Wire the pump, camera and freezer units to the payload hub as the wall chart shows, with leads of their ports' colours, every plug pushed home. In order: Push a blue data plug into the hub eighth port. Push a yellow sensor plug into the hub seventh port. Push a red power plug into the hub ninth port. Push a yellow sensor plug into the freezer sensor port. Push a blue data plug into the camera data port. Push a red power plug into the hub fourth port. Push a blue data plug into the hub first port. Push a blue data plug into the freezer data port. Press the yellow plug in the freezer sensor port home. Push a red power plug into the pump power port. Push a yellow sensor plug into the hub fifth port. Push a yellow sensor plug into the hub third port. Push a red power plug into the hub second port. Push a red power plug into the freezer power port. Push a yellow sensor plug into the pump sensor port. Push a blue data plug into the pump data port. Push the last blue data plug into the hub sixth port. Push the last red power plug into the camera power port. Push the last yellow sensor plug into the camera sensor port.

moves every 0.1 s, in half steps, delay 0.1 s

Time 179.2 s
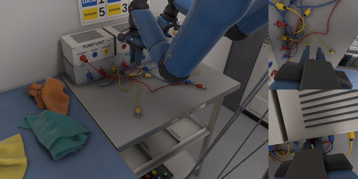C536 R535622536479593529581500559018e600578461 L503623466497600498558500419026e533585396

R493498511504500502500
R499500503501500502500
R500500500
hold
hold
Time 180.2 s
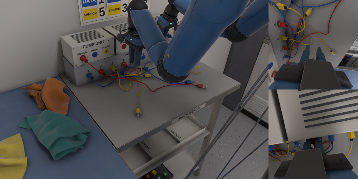C536 R535622536478593529581500559018e601579460 L502623466497600498559500419026e533585396

hold
hold
hold
R502498496 L500498500500498500540
R509486485 L492492495504484495540
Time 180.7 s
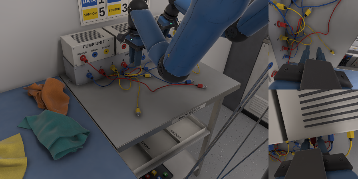C536 R535622536478593529581500559029e601579460 L502623466497600498559500419026e533585396

R521470469 L481486488510464489540
R531472451500514500500 L472478482517444485540
R537486437502534499503 L467472478521432485540
R538508432503554501500 L464470475524426485540
R537528430503568501500 L462470476526426489539
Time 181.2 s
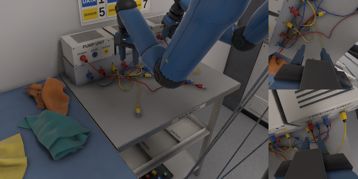C536 R543617524484593533590500544029e606585452 L496618462506599513589500455062e530586391

R535540431502576499500 L461472479527426495500
R534544432502580499500 L461472479529424498500
R534544432503580501500 L462472481527428502500
R535544431503578501500 L465474482524432504500
R534542432502578499500 L471478483522442505500
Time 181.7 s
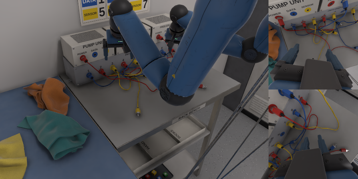C536 R552629505511592538596500472032e610590439 L485610456490592539597501524093e533591377

R534542432502578499500 L477482486519452507500
R531540436502574499500 L482486490511462507500
R529538440501568497500 L486488492508474505500
R524532448499560498500 L491494496505486504500
R520526457500550500500
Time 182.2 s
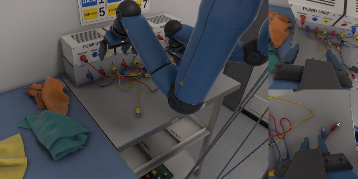C536 R561640487535591523556500417032e611590435 L479605453470585543581500558093e538593371

R516520469500538500500
R511514477500526500500 L502500499500500500500
R506506487500514500500
hold
R500500500
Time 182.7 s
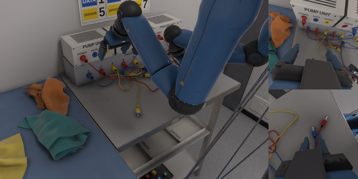C536 R564644480540591514532500405032e611591434 L479606453469585543581500559093e539593370

R500500500
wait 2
R519504505501498494494
R538510512504496488500
R546514514505494485500
R546516514504494488500
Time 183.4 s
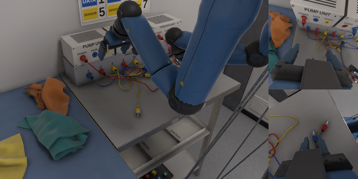C536 R568645482543589515533500406032e613591434 L479606453469585543581500559093e539593370

R532528511504496491500
R517538504
R496532498
R484524493
R476512491
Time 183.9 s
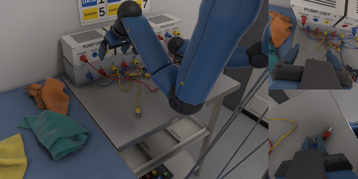C536 R575653484549585519536500407026e615592433 L479606453469585543581500559093e539593370

R475504490
R478500490
R483500492
hold
hold
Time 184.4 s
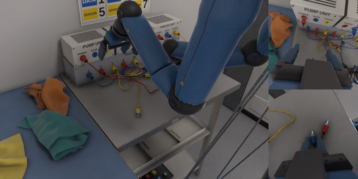C536 R569655481549585519536500407026e610590434 L479606453469585543581500559093e539593370

R500500500500500500474
hold
hold
R500498500
hold
hold
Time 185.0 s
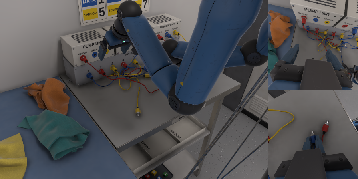C536 R568655481549585519536500407018e610590434 L479606453469585543581500559093e539593370

hold
R506478501 L518504515496518498460
R513456506500498500500 L536508527492538495460
R530444514499490503500 L548512536488556496460
R551442522499482506500 L557514543485568495500
R567444529497478507500 L561514545483574496500
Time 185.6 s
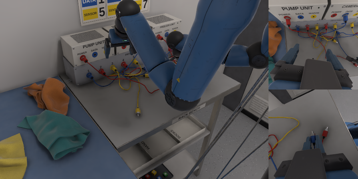C536 R573645483546586521541500409018e614592433 L487608460486589544596501529090e537592374

R577448537495474508500 L561516545480576498460
R582456541494472509500 L557520547481578500460
R581464544494472509500 L554522546483578503472
R574472544494474506500 L552524546484576508500
R565480540496478505500 L550526547485576509500
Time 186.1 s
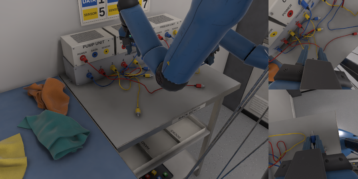C536 R594633494532591526562500422018e631594425 L504614473513595527590500457028e531587389

R554488535498482504500 L551526548486576511500
R546490528497486502500 L550528547488576512500
R533494520498492501500 L546530544492572514500
R522496512500496500500 L539534540495568515500
R511496507 L528544530495566515500
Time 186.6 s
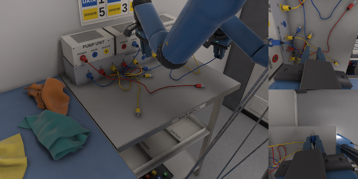C536 R607630502526593527572500431018e635595421 L517622486513599505539500408026e532579406

L517552520497560514500
L513556518501536509500
L510554517502512503500
L508544514
L508530509
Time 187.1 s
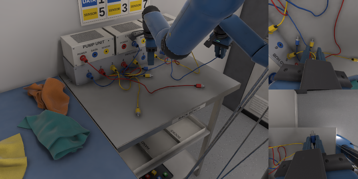C536 R608629502526593527572500431018e635595421 L522637491505600500504500400026e536574413

L503514505
hold
hold
hold
L502500499500502500500
hold
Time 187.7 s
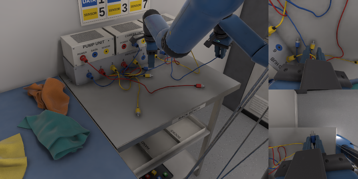C536 R608629502526593527572500431018e635595421 L522640492505600500504500400026e536574414

R500500500 L500500500500500500500
R498500501
hold
hold
hold
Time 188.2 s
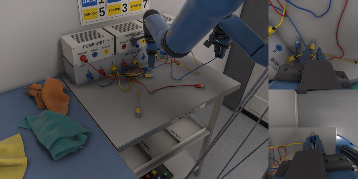C536 R607629503526593527572500431018e635595422 L522640492505600500504500400026e536573414

L507514500500498496500
L513532499500498493500
L513542499500498493500
L513546499500498493500
L509544499501498494500
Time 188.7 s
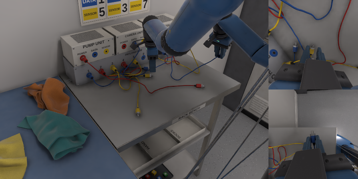C536 R607630503526593527572500431018e635595422 L525647492510599500505500400026e536573415

L503540501
L491530501
L481518500
L474508500
L473502498
